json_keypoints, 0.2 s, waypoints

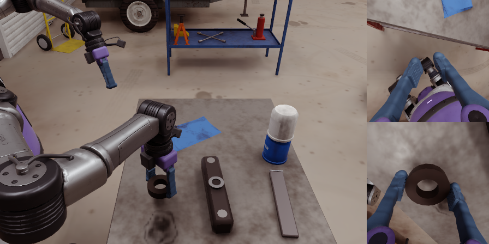R 310 -503 62, 0 0 -100, -1 -100 0, 66. L 439 -109 158, 0 -44 -90, -28 -86 42, 20. Camera -50 -945 658, 58 58 -58, 71 -71 0
{"right": {"points": [309.8, -503.4, 182.4, 310.5, -460.4, 62.4, 309.9, -546.3, 62.4]}, "left": {"points": [438.8, -56.5, 265.5, 433.3, -126.2, 165.9, 444.4, -92.0, 149.3]}}

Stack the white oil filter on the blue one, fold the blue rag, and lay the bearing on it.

{"right": {"points": [355.2, -475.1, 188.4, 355.7, -439.9, 68.5, 355.4, -510.1, 68.4]}, "left": {"points": [439.0, -56.6, 265.0, 433.5, -126.3, 165.4, 444.6, -92.1, 148.8]}}
